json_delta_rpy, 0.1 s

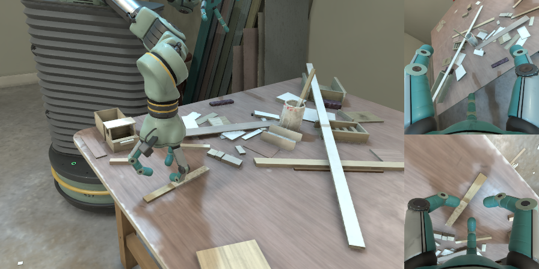R 406 -617 49, 2 -1 -100, -80 60 -3, 47, tips 0 -32 133, 27 16 132, -27 16 132. L 480 73 315, 55 -68 -48, -81 -57 -12, 142, tips 0 82 147, 71 -41 147, -71 -41 147. Camera 516 -1102 437, -6 87 -49, 99 11 8

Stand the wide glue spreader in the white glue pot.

{"right": {"rotation": {"roll": 0.2, "pitch": 0.2, "yaw": -0.3}, "grip": 0.34}}
